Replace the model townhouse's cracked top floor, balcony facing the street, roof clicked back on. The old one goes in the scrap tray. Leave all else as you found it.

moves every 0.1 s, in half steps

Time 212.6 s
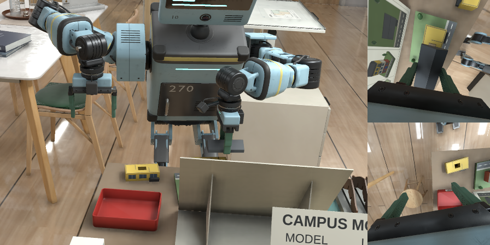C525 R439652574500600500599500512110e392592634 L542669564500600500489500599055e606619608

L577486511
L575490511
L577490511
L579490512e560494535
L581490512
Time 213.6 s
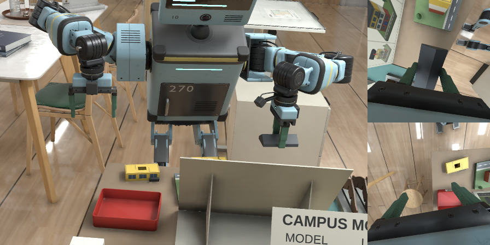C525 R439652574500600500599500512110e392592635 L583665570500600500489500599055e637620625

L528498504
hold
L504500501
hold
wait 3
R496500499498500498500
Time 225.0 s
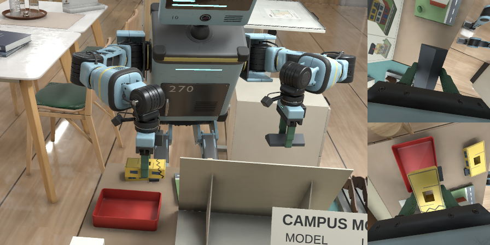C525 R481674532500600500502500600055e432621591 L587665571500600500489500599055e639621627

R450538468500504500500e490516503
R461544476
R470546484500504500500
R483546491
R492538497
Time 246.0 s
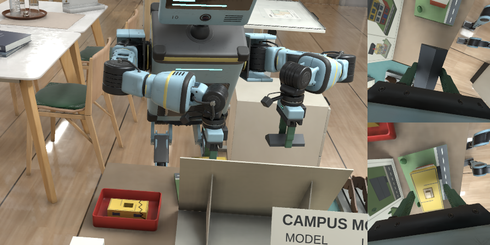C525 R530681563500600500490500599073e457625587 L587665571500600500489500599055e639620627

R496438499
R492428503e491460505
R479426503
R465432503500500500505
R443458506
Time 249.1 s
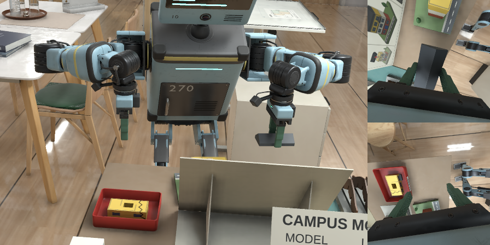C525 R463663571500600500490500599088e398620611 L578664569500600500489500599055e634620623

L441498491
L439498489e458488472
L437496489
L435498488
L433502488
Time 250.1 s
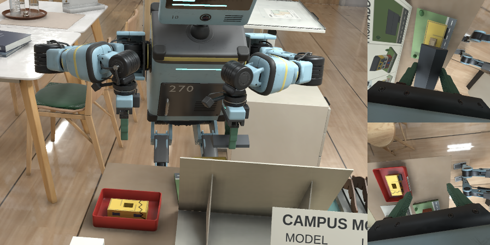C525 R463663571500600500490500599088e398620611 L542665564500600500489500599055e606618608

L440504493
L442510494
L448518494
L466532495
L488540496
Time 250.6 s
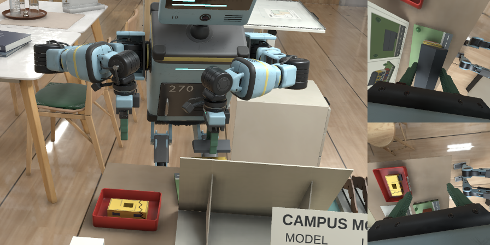C525 R463663571500600500490500599088e398620611 L530670563500600500489500599055e594620605

L500538498
L502530500
L500520500
L500512500
hold
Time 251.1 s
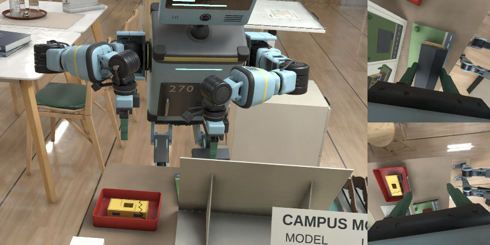C525 R463663571500600500490500599088e398620611 L530676562500600500489500599055e595624604

hold
hold
L498502500
hold
L500504500
L500504500
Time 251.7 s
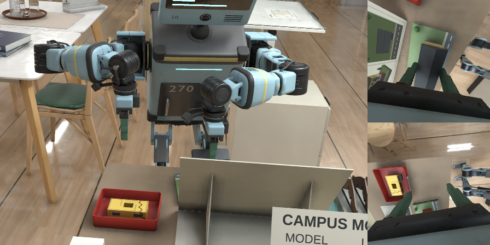C525 R463663571500600500490500599088e398620611 L530677562500600500489500599055e594624604

L500506500
L500506500e500496500
Re502494500 L500506500
L502506500
L500506500
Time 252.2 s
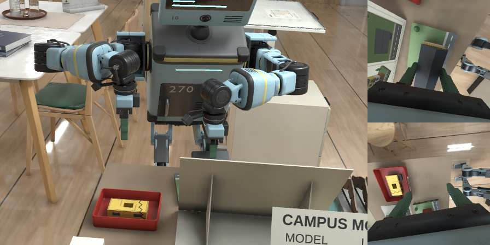C525 R463663571500600500490500599088e398619611 L530679562500600500489500599055e595624604

L500508500
hold
L500502500
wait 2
L500502500
L500504502
L500506502
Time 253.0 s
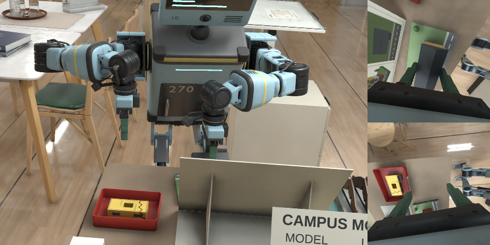C525 R463663571500600500490500599088e398619611 L530680562500600500489500599055e595625604

L500508500
L500508500
L500510500
hold
L500512502
hold
hold
L500514500
L500516500
L500520500
L500522500
L500524500
hold
L500526500
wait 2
L500522500
L500518498
L500512498
L500508498
L500504498
L500502498
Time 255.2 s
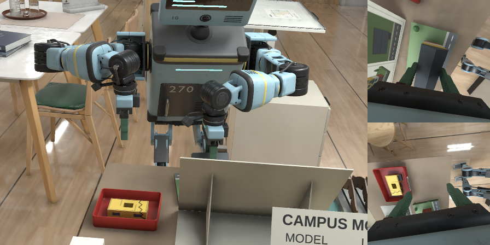C525 R463663571500600500490500599088e398619611 L530680562500600500489500599055e595625604

L500498500
R500500500
L498496500
hold
L500494500
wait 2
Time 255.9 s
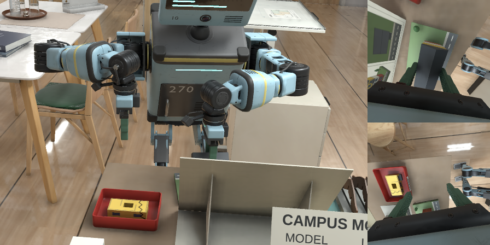C525 R463663571500600500490500599088e398619611 L530679562500600500489500599055e595624604

L500502500
L500506498500500500522
hold
hold
hold
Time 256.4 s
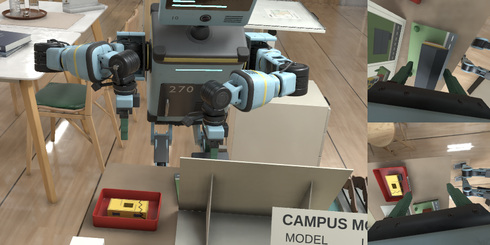C525 R463663571500600500490500599088e398619611 L530680562500600500489500599077e595625604

hold
L498492500
L498480500
L500460500
L504444503500500500508
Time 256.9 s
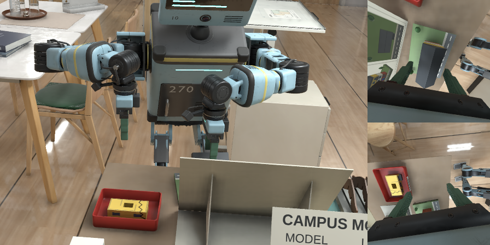C525 R463663571500600500490500599088e398619611 L530674562500600500489500599078e594623604

L510432503
L520430505500500500508
L541440512
L562458519500500500507
L575478525
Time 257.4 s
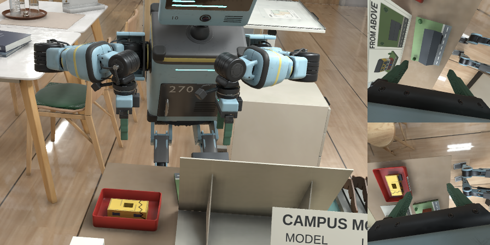C525 R463663571500600500490500599088e398619611 L540659566500600499489500599099e602615607

L579488530500500500507
L580492532e578492534
L582494530502500500504
L582500530
L582506530
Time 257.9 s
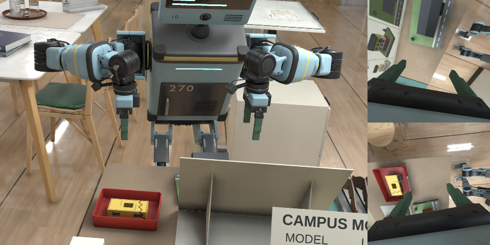C525 R463663571500600500490500599088e398619611 L562657574499600500489500599110e623614616

L581500528
L577496527
L567498524
L556500518
L541500512500500498500
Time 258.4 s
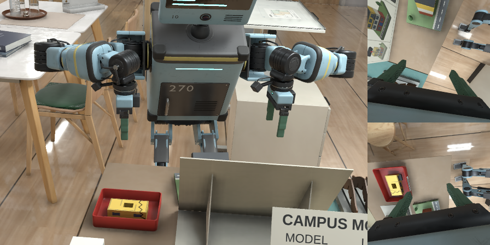C525 R463663571500600500490500599088e398619611 L581657580499600500489500599110e638617628

L525498506
L512498502
hold
hold
L496500499
L488500496
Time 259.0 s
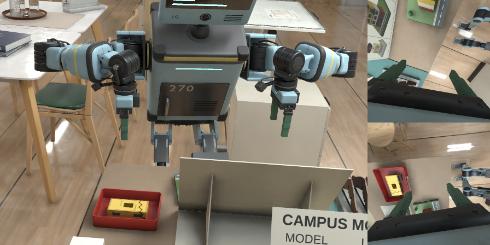C525 R463663571500600500490500599088e398619611 L583657580500600500489500599110e640617630

L477500493e486490488
L467500489
L458498484
L450498481
L442500479
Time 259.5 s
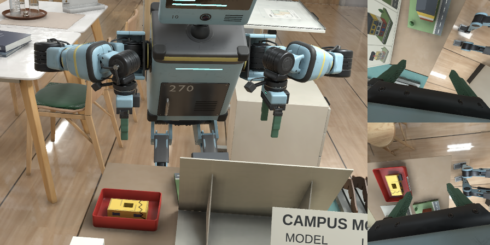C525 R463663571500600500490500599088e398619611 L573656577500600500489500599110e633615623

L435504476500500500495
L431506474
L427506471500500500492
L427506471
L427506473498500500492e434494468
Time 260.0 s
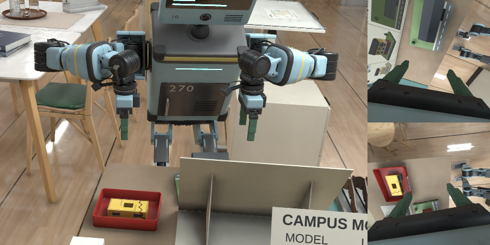C525 R463663571500600500490500599088e398619611 L555658570500600501489499599097e617615613

L425506473
L423504473500500502493
L425510477
L430516480500500500493
L450536485498500500500
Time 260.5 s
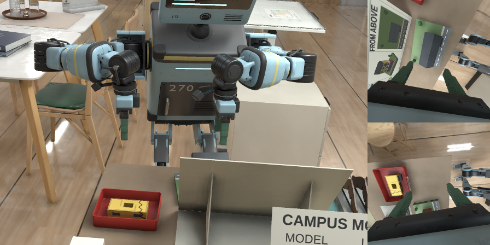C525 R463663571500600500490500599088e398619611 L534660563500600501489499599075e597615606

L471554492498500500495
L486560496
L494556499
L496548499
L498542500
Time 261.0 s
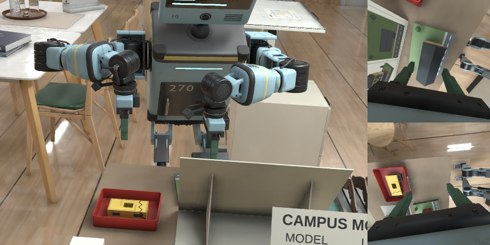C525 R463663571500600500490500599088e398619611 L530675562500600500489500599070e594623604

L500530500
L500518500500500502503
L500506500
L500502500500500500495
hold
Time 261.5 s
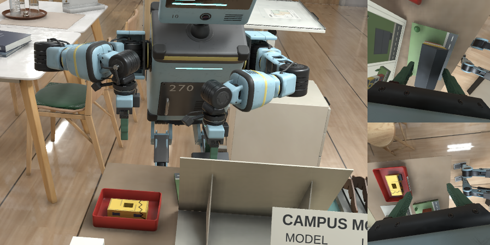C525 R463663571500600500490500599088e398619611 L530679562500600500489500599068e595625604

hold
hold
hold
L502500502500500500496
L501500504500502500476
hold
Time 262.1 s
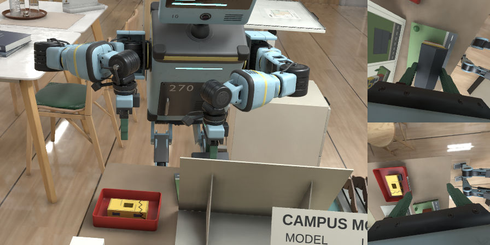C525 R463663571500600500490500599088e398619611 L530679563500600500490500599056e595625604

L500498500500500500500
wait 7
L498498500
hold
L498498500
hold
L498498500
hold
hold
L498496500
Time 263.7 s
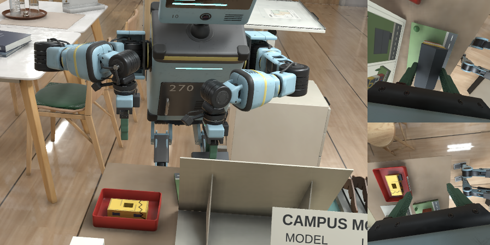C525 R463663571500600500490500599088e398619611 L530679562500600500489500599055e595625604

L498492498
L500490498
L500488498
L500490498
L500492500
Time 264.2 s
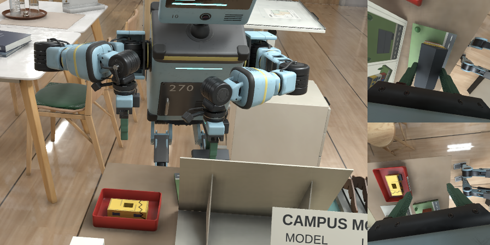C525 R463663571500600500490500599088e398619611 L530676562500600500490500599055e595624604

hold
hold
hold
L502502500
L502504502
L500506502
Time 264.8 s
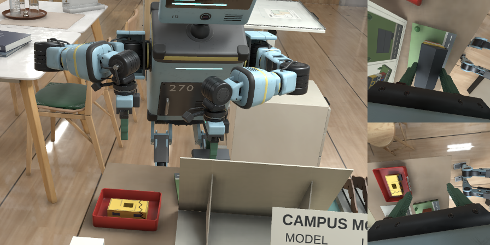C525 R463663571500600500490500599088e398619611 L530677562500600500489500599055e595624604

L498504502
hold
hold
L500500500
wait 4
L500502500
L500504500
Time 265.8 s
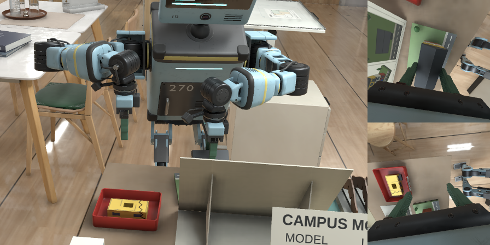C525 R463663571500600500490500599088e398619611 L530677563500600500489500599055e595624604

L502506500e502496500
L502506500
L502506500
L500506500
hold
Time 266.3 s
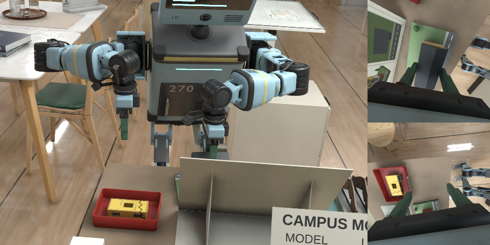C525 R463663571500600500490500599088e398619611 L530679563500600500490500599055e595624604

L500502498
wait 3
L498502500
L498504500
L500506500
L500510500
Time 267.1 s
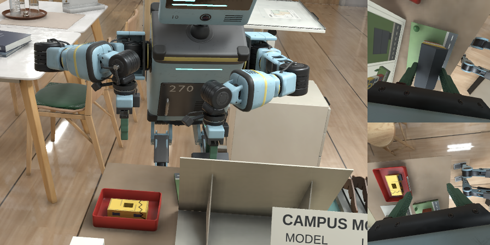C525 R463663571500600500490500599088e398619611 L530680562500600500489500599055e595625604

L500512500
L500514500
L500518502
L502522502
hold
L502524502
hold
hold
L502522502
L502518502
L502514502
L502510502
L502506502
L502504502
L502502502
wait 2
L502500502
L502498502
L502496500
hold
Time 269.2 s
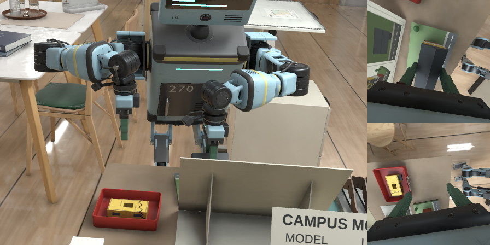C525 R463663571500600500490500599088e398619611 L530680562500600500490500599055e595625604

L502494500
hold
hold
L502496500
L502498500
hold
hold
hold
L500500500500500500517
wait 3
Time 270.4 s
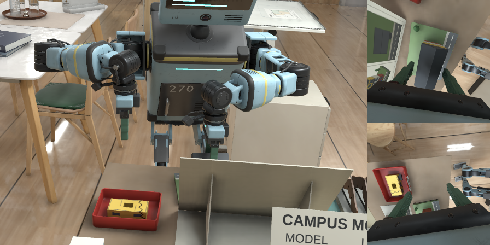C525 R463663571500600500490500599088e398619611 L530680562500600499489501599072e595625604

hold
hold
L500492500
L502480500
L502460502500500500505
L505444505502500500509
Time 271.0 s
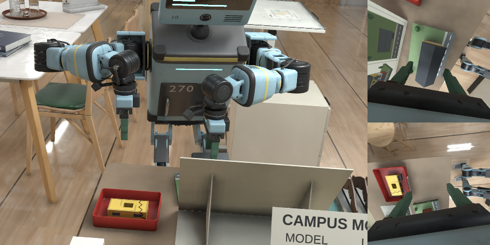C525 R463663571500600500490500599088e398619611 L530673563500600500490500599081e595622604

L507430505
L515428506500500500508
L537440511
L558458519500500500508
L575478525
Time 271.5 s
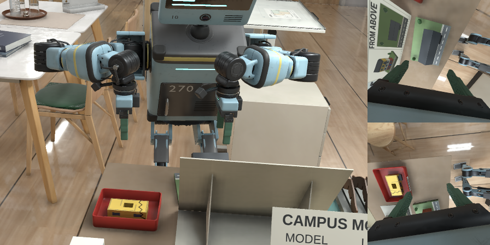C525 R463663571500600500490500599088e398619611 L540658566499600500489500599097e602615607

L583490528500500498508
L585494529e578496534
L582496530502500500505
L583498528
L583500526
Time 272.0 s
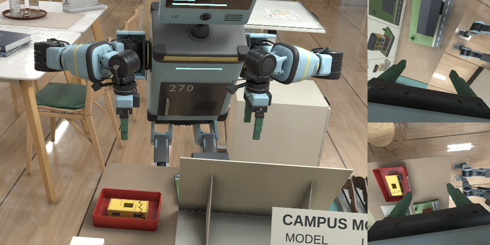C525 R463663571500600500490500599088e398619611 L563657574499600500489500599110e623615617

L579498524
L575498525e558504545
L571500525
L564500521
L544502515
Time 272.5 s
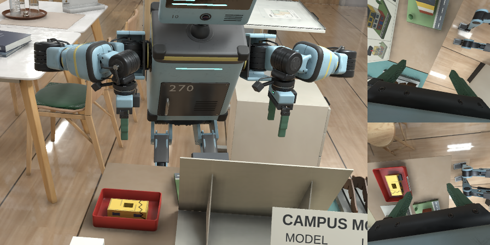C525 R463663571500600500490500599088e398619611 L582657580499600500489500599110e639617628

L523500507
L510500503
hold
hold
hold
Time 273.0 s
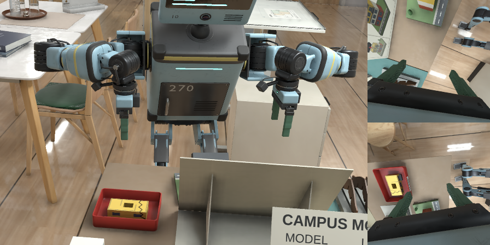C525 R463663571500600500490500599088e398619611 L584657581500600500489500599110e641617630

hold
hold
hold
hold
hold
